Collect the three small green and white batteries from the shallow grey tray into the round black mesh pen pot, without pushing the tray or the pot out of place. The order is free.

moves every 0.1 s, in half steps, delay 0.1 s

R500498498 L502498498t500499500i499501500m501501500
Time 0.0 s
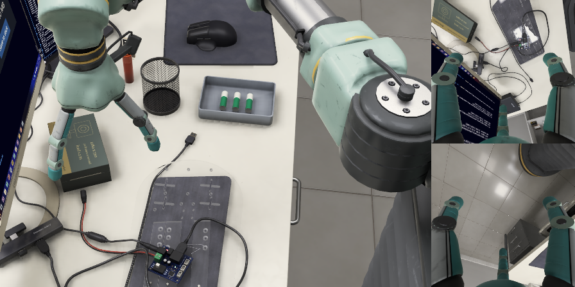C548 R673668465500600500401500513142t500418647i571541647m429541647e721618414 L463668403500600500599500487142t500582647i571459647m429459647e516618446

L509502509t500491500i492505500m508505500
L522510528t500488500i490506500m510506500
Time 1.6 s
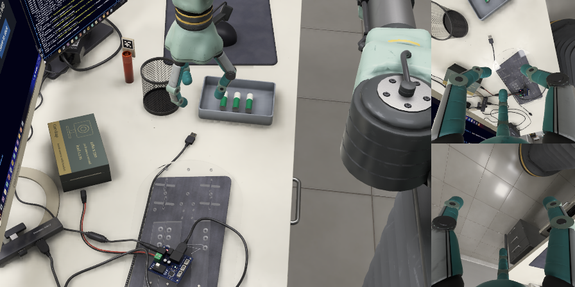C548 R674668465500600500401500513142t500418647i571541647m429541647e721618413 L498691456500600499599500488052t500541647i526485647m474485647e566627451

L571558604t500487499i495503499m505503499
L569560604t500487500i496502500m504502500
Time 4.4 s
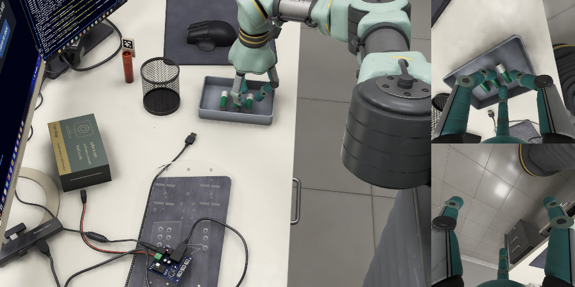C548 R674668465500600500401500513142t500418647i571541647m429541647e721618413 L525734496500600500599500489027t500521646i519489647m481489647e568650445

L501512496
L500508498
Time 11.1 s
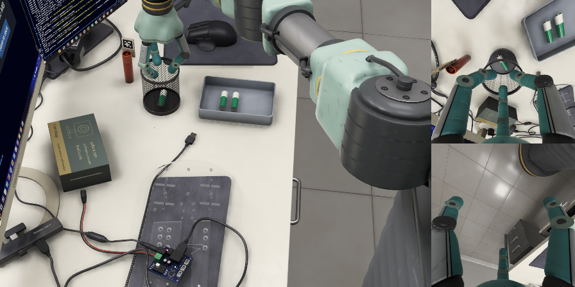C548 R673668465500600500401500513142t500418647i571541647m429541647e721618413 L479715498500600500599500489027t500522646i519489647m481489646e524640446

L574456495
L600476493
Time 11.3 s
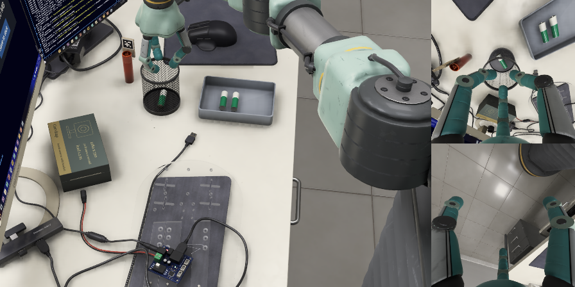C548 R673668465500600500401500513142t500418647i571541647m429541647e721618413 L480711498500600501599500489027t500522646i519489647m481489646e529638448

L615502491
L619522492
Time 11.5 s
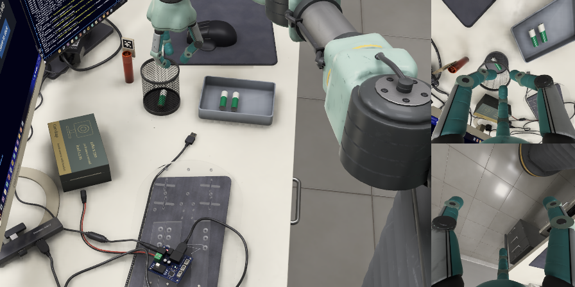C548 R673668465500600500401500513142t500418647i571541647m429541647e721618413 L487708498500600501599500489027t500522646i519489647m481489646e538636450

L615540491e599520499
L608552492
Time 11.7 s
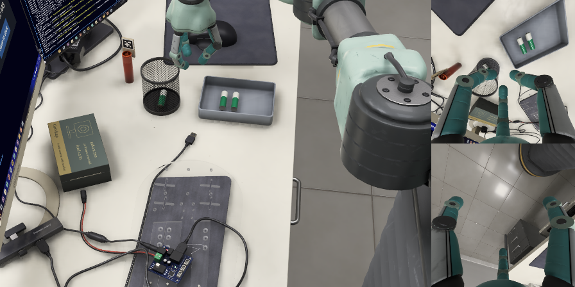C548 R674668465500600500401500513142t500418647i571541647m429541647e721618413 L497709498500600501599500489027t500522646i519489647m481489646e549637451

L596562492
L582566494
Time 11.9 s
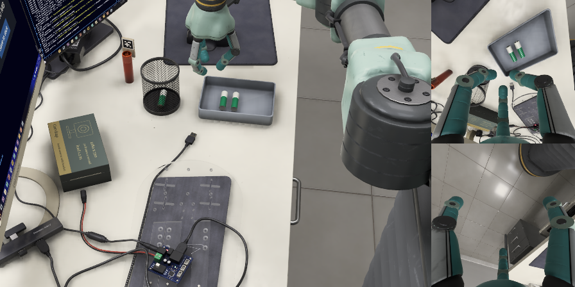C548 R674668465500600500401500513142t500418647i571541647m429541647e721618413 L508715497500600501599500489027t500522646i519489647m481489646e560639450

L561560495
L539548496
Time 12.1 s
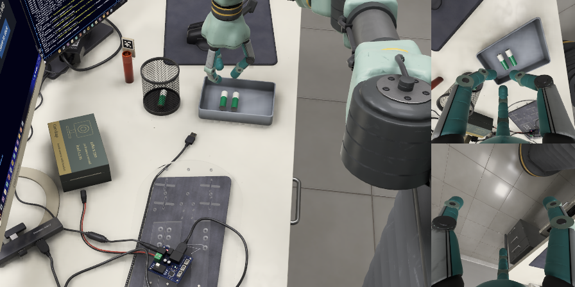C548 R674668465500600500401500513142t500418647i571541647m429541647e721618413 L513719497500600500599500489027t500522646i519489647m481489646e562641449

L521530497
L509514497
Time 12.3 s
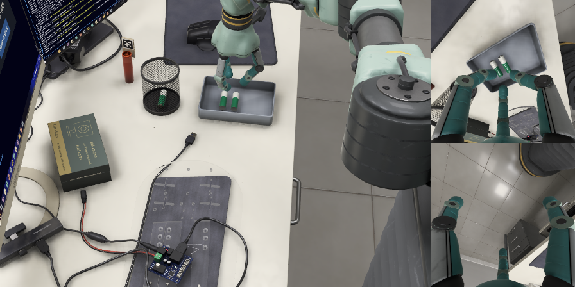C548 R674668465500600500401500513142t500418647i571541647m429541647e721618413 L517724497500600500599500489027t500522646i519489647m481489646e564644448

hold
hold
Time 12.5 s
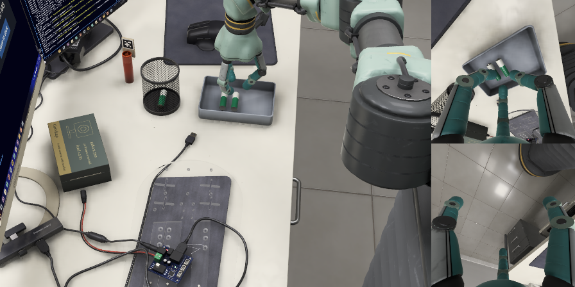C548 R674668465500600500401500513142t500418647i571541647m429541647e721618413 L518725497500600500599500489027t500522646i519489647m481489646e565645447

hold
L498522498
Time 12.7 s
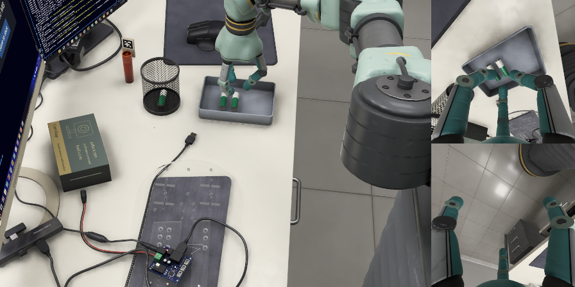C548 R674668465500600500401500513142t500418647i571541647m429541647e721618413 L519726497500600500599500489027t500522646i519489647m481489646e565645447

L498544500
L498556500
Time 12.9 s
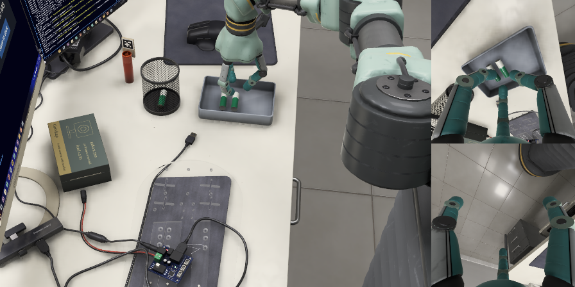C548 R674668465500600500401500513142t500418647i571541647m429541647e721618413 L519728497500600500599500489027t500522646i519489647m481489646e564647447

L498548500
L500532498
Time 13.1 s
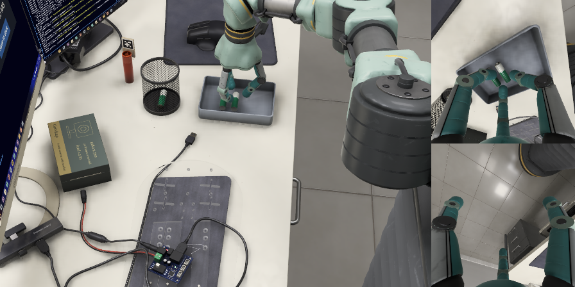C548 R674668465500600500401500513142t500418647i571541647m429541647e721618413 L518732497500600500599500489027t500522646i519489647m481489646e563649447

L500518498
L500512498500498500500
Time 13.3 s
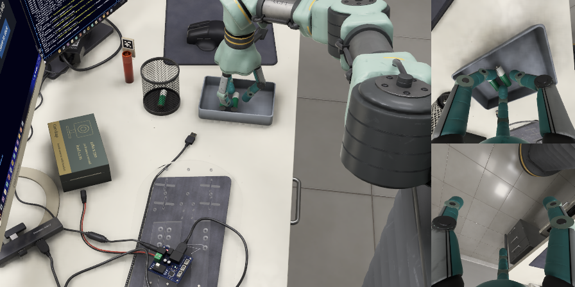C548 R674668465500600500401500513142t500418647i571541647m429541647e721618413 L518735497500600500599500489027t500522646i519489647m481489646e561651446

L500508498
L498508498
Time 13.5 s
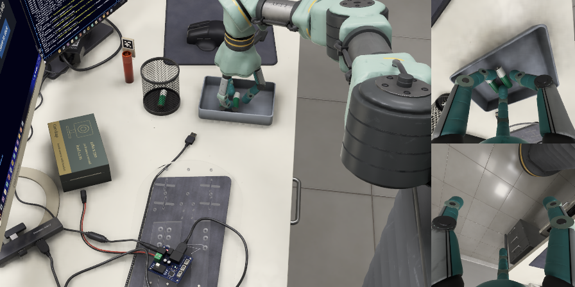C548 R674668465500600500401500513142t500418647i571541647m429541647e721618413 L518736497500600500599500489027t500522646i519489647m481489646e561652446

L499506496
hold
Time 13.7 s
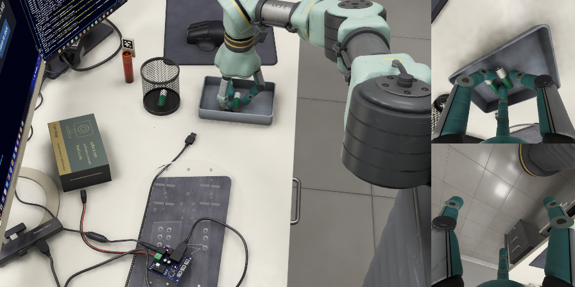C548 R674668465500600500401500513142t500418647i571541647m429541647e721618413 L518737497500600500599500490027t500522646i519489647m481489646e560652446

L501500496
Li500499500
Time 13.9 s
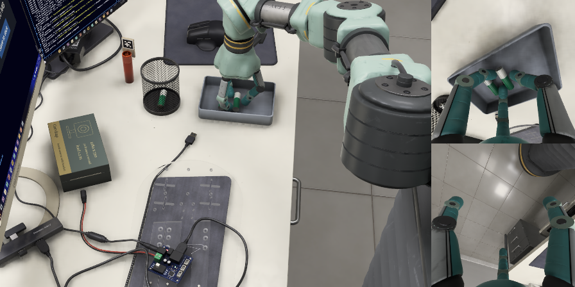C548 R674668465500600500401500513142t500418647i571541647m429541647e721618413 L518737497500600500599500490027t500522646i519490647m481489646e560653445

hold
hold
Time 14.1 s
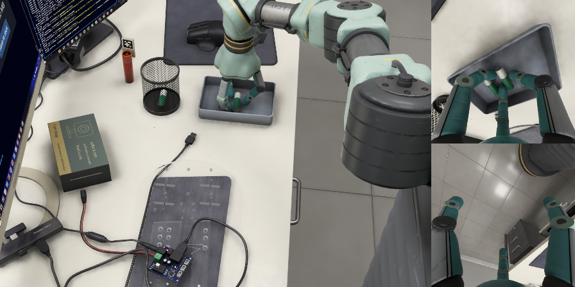C548 R674668465500600500401500513142t500418647i571541647m429541647e721618413 L518737497500600500599500490027t500522646i519489647m481489646e560653445

hold
Li499500500
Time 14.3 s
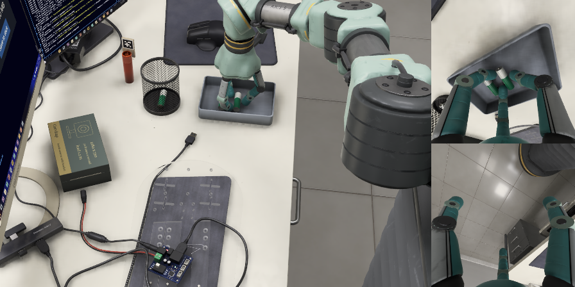C548 R674668465500600500401500513142t500418647i571541647m429541647e721618413 L518737497500600500599500490027t500522646i519489646m481489646e560653445

Lt500496500i496502500m503502500
Lm504502500
Lt500496500i496502500m504502500
